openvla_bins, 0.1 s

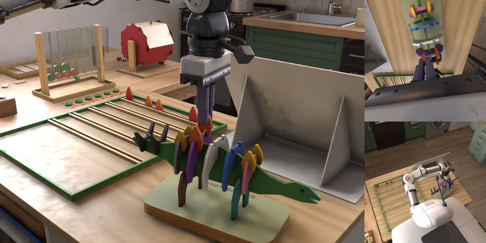R 44 -12 796, -1 93 37, -53 31 -79, 5. Base. Camera 487, 0 -93 -37

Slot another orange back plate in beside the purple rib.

128 130 129 128 128 128 0 128 128 128
